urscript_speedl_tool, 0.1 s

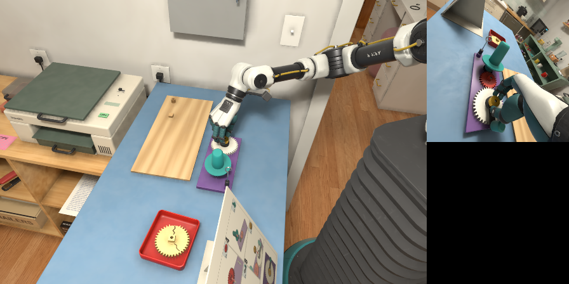R 52 726 737, -2 100 -3, -63 -3 -78, 21, tips 14 29 124, 24 66 125, 6 64 125, -10 40 60, -21 39 54. Base. Camera 783, 1 71 70, 100 -2 0

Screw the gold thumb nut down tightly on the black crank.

speedl(in_tool([0.002, -0.002, -0.008, -0.03, -0.01, 1.34]), a=5)
rq_move(239)
set_thumb([0.000, 0.000, 0.000])
set_index([0.000, 0.000, 0.000])
set_middle([0.000, 0.000, 0.000])
set_ring([0.000, 0.000, 0.000])
set_little([0.000, 0.000, 0.000])
set_base([0.000, 0.000, 0.00])
